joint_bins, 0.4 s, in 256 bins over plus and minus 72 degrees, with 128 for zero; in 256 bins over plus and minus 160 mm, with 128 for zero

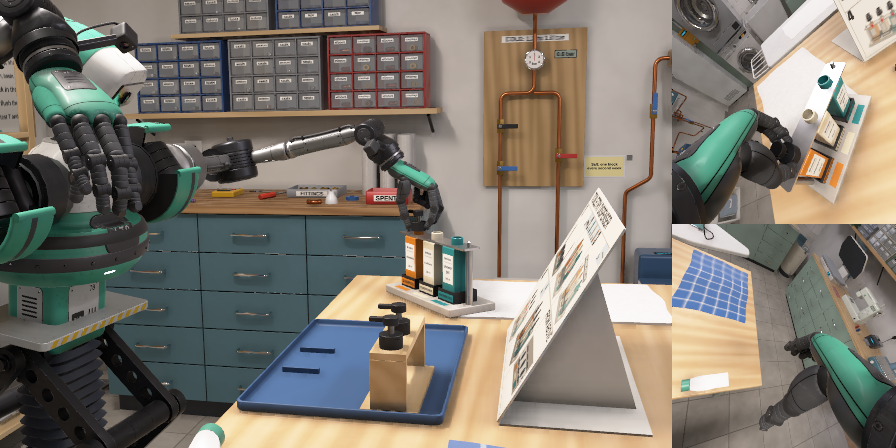R joints 120 83 -73 110 -102 103 -135, 426 -421 336, 0 0 -100, 91 -43 0, 96, tips 15 -12 123, 21 106 124, 4 106 125, -13 107 122, -28 104 102. L joints 134 93 -116 95 80 -65 14, 485 539 159, 0 1 -100, -98 -19 0, 25, tips 15 -26 124, 24 -66 125, 6 -65 125, -10 -43 56, -22 -42 51. Torso joints 254. Camera 964 -1090 435, -38 91 -16, 93 38 -2

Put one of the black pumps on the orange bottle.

128 128 128 128 128 128 128 255 128 128 128 128 128 128 128 128 128 128 128 128 128 128 128 128 128 128 128 128 128 128 68 127 143 132 130 120 130 128 121 131 128 128 128 128 128 128 128
